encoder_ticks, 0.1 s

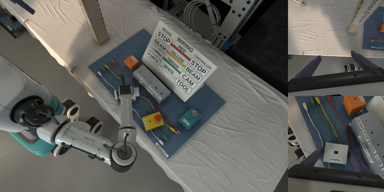R joints 65 81 -89 119 -105 54 -3, 398 -320 45, 23 21 -95, 68 -73 0, 107. L joints 115 72 -79 116 -79 105 -134, 408 336 365, 29 0 -96, 0 -100 0, 128. Torso joints 315. Base. Camera 153 -604 976, 30 20 -93, 56 -83 0
2788,2968,1037,3403,858,2659,2016,107,3356,2868,1146,3373,1146,3246,524,128,315,0,0,2048

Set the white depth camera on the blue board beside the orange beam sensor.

2788,2968,1038,3402,859,2659,2015,67,3356,2868,1146,3373,1145,3246,524,128,315,0,0,2048
